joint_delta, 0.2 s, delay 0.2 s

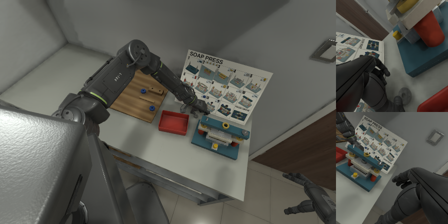R joints 62 54 -48 98 95 -68 -4, 542 -188 250, -10 26 -96, 72 68 12, 81, tips 13 -10 103, 18 89 104, 3 90 105, -11 90 102, -24 88 86. L joints 98 43 -144 83 22 1 77, 592 260 21, 12 0 -99, -79 61 -10, 29, tips 13 -10 92, 13 -68 92, 5 -37 62, -8 -34 56, -17 -33 50. Torso joints 790. Base. Camera 187 -57 753, 29 47 -83, 88 -47 4

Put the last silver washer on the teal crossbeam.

R501500501500501499500500t500500500 L492473471422296667665495t500496498i500502499m500500500r500500500l500500500 T499 B500500500
